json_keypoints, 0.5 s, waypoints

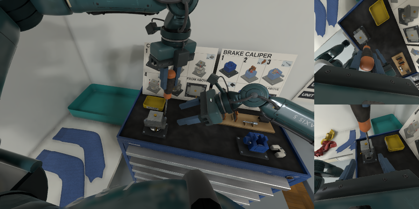R 432 13 127, -3 83 -55, 100 4 0, 66. L 444 70 238, 0 4 -100, 69 -72 -3, 29. Base. Head 15 44. Camera 108 21 474, 69 18 -70, 25 -97 0
{"right": {"points": [435.4, -86.8, 193.6, 388.8, 11.4, 127.0, 474.5, 14.7, 127.3]}, "left": {"points": [444.1, 65.1, 358.1, 461.2, 52.0, 237.5, 427.2, 87.5, 238.9]}, "base": [0.0, 0.0, 0.000], "head": [0.254, 0.770]}

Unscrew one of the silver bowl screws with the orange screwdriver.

{"right": {"points": [435.5, -86.9, 193.2, 389.0, 11.3, 126.7, 474.7, 14.6, 126.9]}, "left": {"points": [436.2, 68.1, 358.2, 436.5, 61.8, 238.0, 444.7, 80.1, 238.7]}, "base": [0.0, -0.1, 0.000]}
